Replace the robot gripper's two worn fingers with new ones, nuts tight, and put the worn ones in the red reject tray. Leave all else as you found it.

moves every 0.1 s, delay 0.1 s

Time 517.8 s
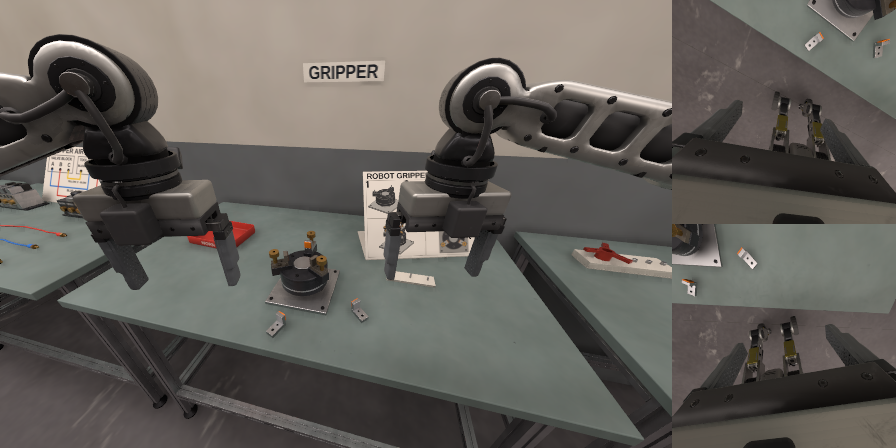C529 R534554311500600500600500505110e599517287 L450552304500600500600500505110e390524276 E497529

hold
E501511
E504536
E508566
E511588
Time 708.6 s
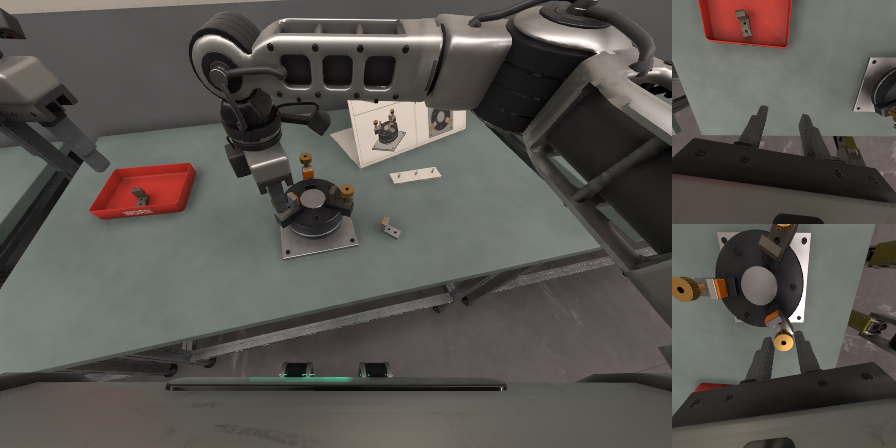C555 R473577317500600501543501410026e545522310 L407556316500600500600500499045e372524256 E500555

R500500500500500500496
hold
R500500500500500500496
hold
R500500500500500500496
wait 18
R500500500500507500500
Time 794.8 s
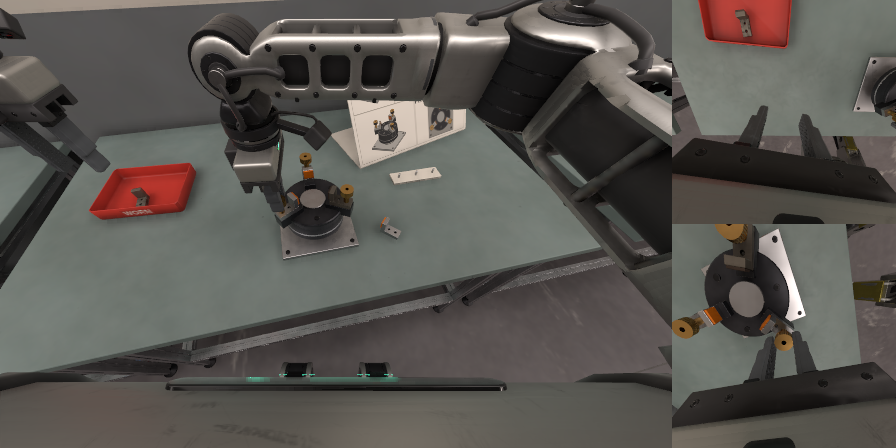C555 R473577317501600500506500400024e545522310 L407556316500600500600500499045e372524256 E500555

R500500500500504500500
R500500500500505500500
R500500500500505500500
R500500500500506500500
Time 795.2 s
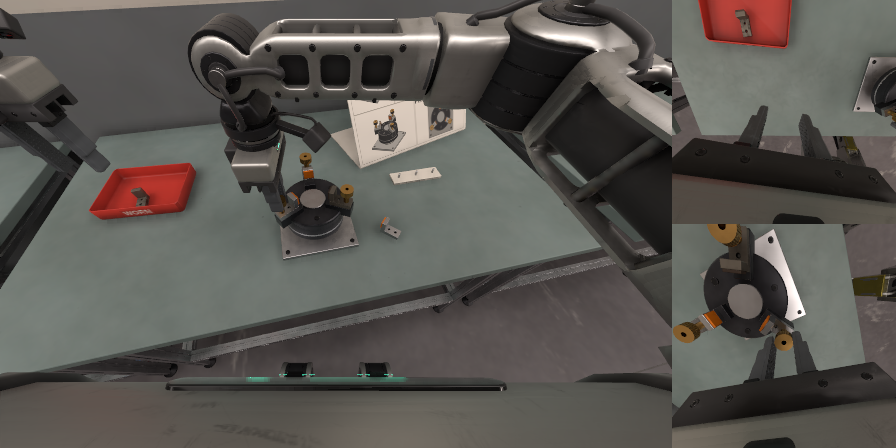C555 R473577317501600500499500400024e545522310 L407556316500600500600500499045e372524256 E500555

R500500500500508500500
R500500500500510500500
R500500500500511500500
R500500500500511500500
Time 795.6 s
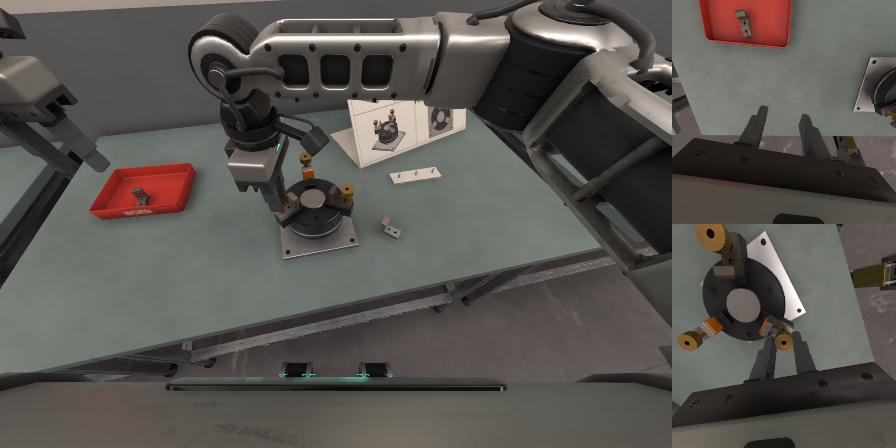C555 R473577317501600500489500401024e545522310 L407556316500600500600500499045e372524256 E500555

R500500500500512500500
R500500500500511500500
R500500500500508500500
R500500500500506500500
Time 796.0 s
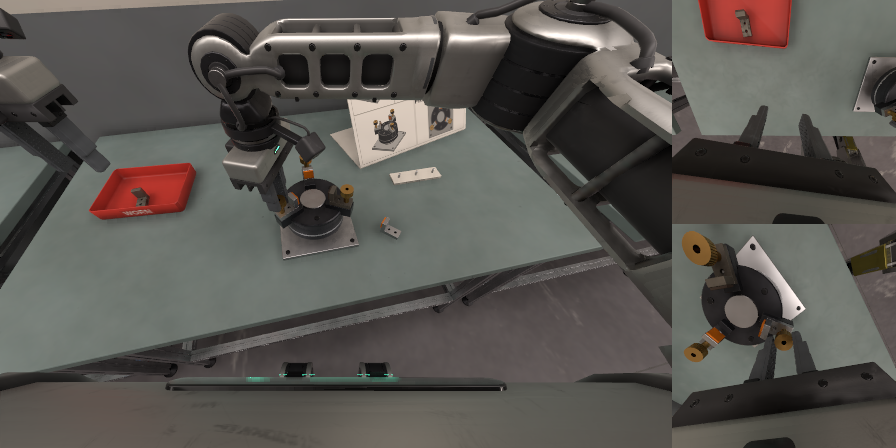C555 R473577317501600500475500403024e545522310 L407556316500600500600500499045e372524256 E500555

R500500500500505500500
R500500500500499500500
hold
hold
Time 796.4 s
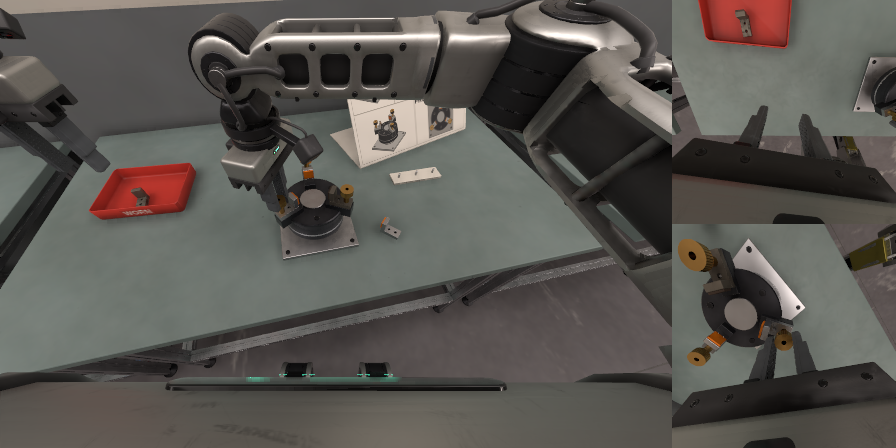C555 R473577317501600500471500404024e545522310 L407556316500600500600500499045e372524256 E500555

hold
hold
R500500500500500500514
hold
hold
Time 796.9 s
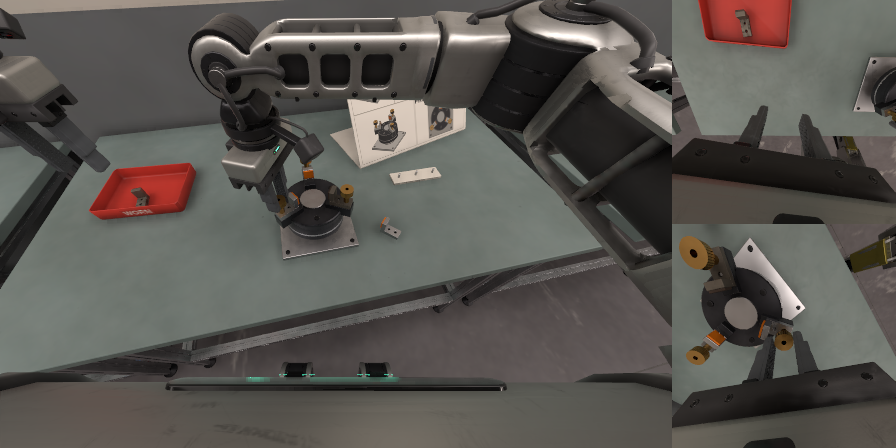C555 R473577317501600500472500404038e545522310 L407556316500600500600500499045e372524256 E500555

hold
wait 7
R500493500500500500503
R500485500500500500507
R502479500
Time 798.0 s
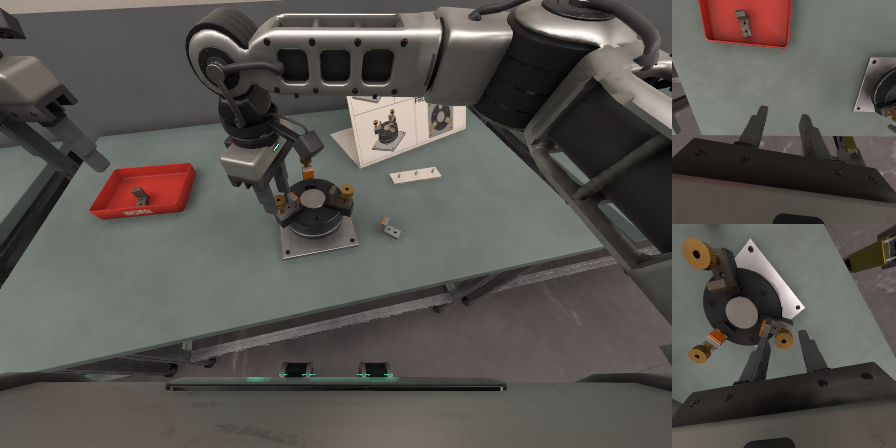C555 R473575317501600500472500404045e545521309 L407556316500600500600500499045e372524256 E500555

R506478501500501501500
R516484504
R525492506
R530497507500501500500
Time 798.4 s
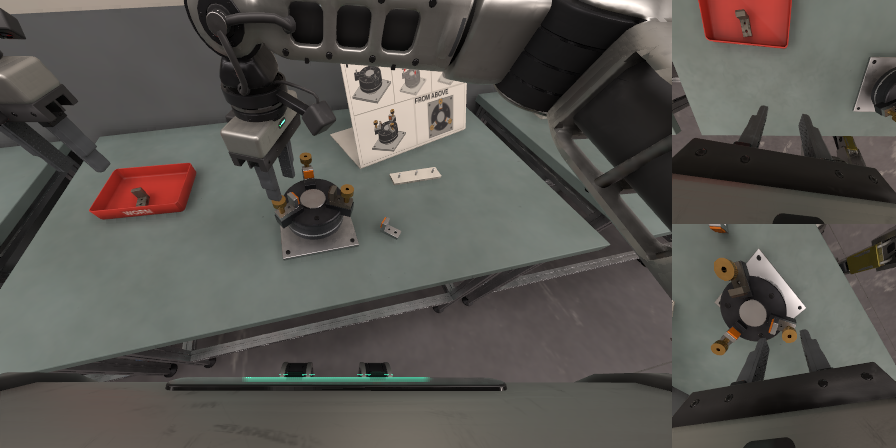C555 R478568318500600500472500404045e548517310 L407556316500600500600500499045e372524256 E500555

R532499507
R531501507
R530501507500501500500
R530501507
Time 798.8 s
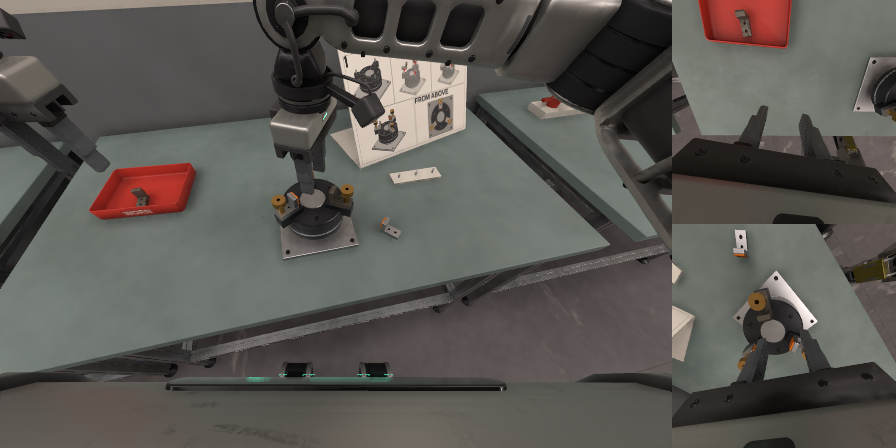C555 R491567321500600500471500404045e561517310 L407556316500600500600500499045e372524256 E500555

R529501506
R524505505
R517508504
R509510502
